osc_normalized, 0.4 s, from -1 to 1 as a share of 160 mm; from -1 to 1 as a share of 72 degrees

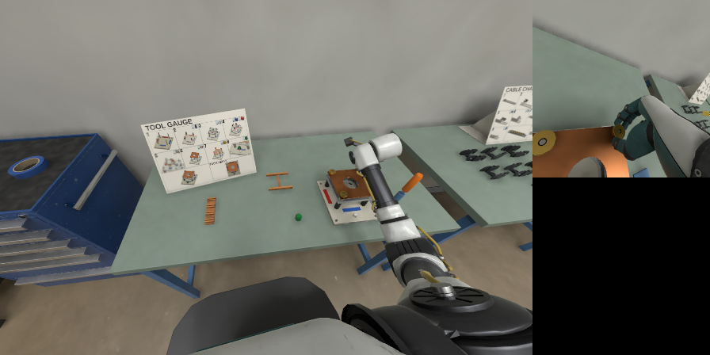R 505 -515 962, 1 1 -100, 78 -63 0, 18, tips 13 29 124, 23 62 125, 5 62 125, -10 40 58, -21 40 53. Base. Head -12 48. Camera 73 -23 1502, 65 -14 -75, -21 -98 0

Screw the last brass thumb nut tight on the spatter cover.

[-0.001, 0.000, 0.004, -0.002, -0.002, -0.019, 0.92, 0.006, 0.003, 0.002, 0.000, 0.000, 0.000, 0.000, 0.000, 0.000, 0.000, 0.000, 0.000, -0.001, 0.005, -0.006, 0.000, 0.000, 0.000, 0.000, 0.000]
